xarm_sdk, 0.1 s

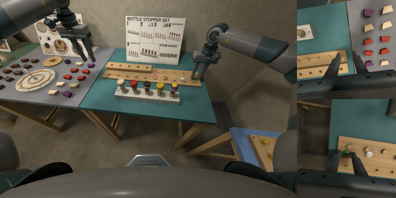R 641 -320 28, 0 0 -100, 13 99 0, 38. L 653 339 152, 0 0 -100, 13 99 0, 42. Base. Camera 130 0 474, 59 0 -80, 0 -100 0
right.set_servo_cartesian([641.2, -319.7, 28.3, -179.9, 0.0, 172.4])
right.set_gripper_position(254)
left.set_servo_cartesian([653.0, 338.9, 151.8, -180.0, 0.1, 172.5])
left.set_gripper_position(280)
base.move(0.0, 0.0, 0.0)

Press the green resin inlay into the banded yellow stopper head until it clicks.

right.set_servo_cartesian([641.2, -319.7, 22.3, -180.0, 0.1, 172.4])
left.set_servo_cartesian([652.8, 338.8, 151.8, -180.0, 0.1, 172.5])
base.move(-0.1, 0.0, 0.0)
